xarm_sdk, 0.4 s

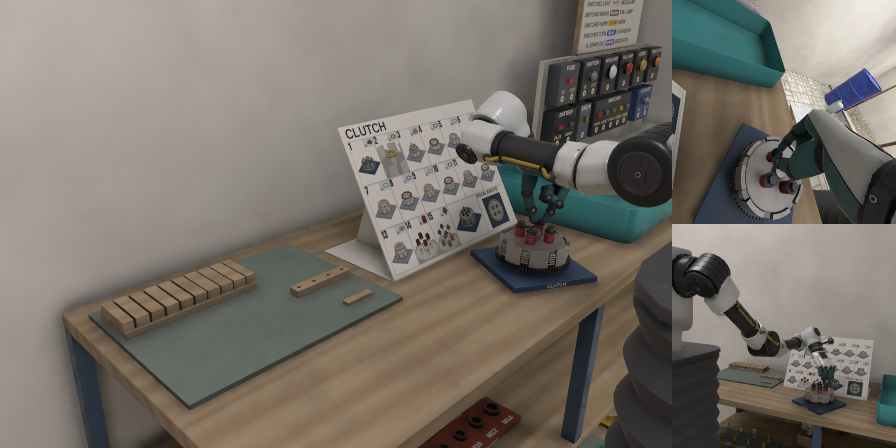R 502 -414 101, -1 0 -100, -60 -80 0, 2, tips 16 34 125, 16 57 125, 7 45 62, -10 43 56, -22 42 51. Base. Camera -14 593 512, 68 -63 -37, -68 -73 -1
arm.set_servo_cartesian([501.5, -414.3, 100.7, 179.7, 0.2, -36.5])
arm.set_gripper_position(15)
arm.move_thumb(15.7, 34.3, 124.6)
arm.move_index(15.9, 57.3, 125.5)
arm.move_middle(6.7, 44.7, 62.3)
arm.move_ring(-10.0, 43.2, 55.5)
arm.move_little(-21.9, 41.5, 50.7)
base.move(0.0, 0.0, 0.0)

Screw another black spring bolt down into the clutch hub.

arm.set_servo_cartesian([501.1, -415.7, 102.4, 180.0, -0.1, 10.1])
arm.set_gripper_position(101)
arm.move_thumb(15.0, 28.0, 124.8)
arm.move_index(15.3, 64.9, 125.6)
arm.move_middle(6.7, 44.2, 66.8)
arm.move_ring(-10.0, 41.7, 59.5)
arm.move_little(-21.4, 40.0, 54.2)
base.move(0.0, 0.1, 0.0)
